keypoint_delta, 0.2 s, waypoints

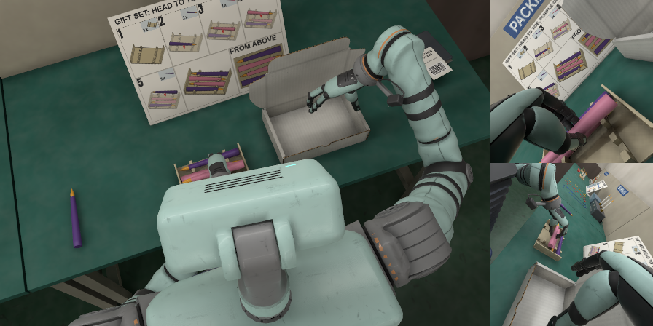R 151 865 543, 0 100 0, -100 0 3, 81, tips 13 -10 103, 18 89 104, 3 89 105. L -117 1012 463, -10 96 26, 34 27 -90, 11, tips 12 -28 105, 17 -51 105, 4 -52 105. Base. Camera 1065, -5 90 43, 100 5 0

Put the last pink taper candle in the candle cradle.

R500500500i500500500 L501507498498498511505504490t502485495i500511496m500504498 B500500500
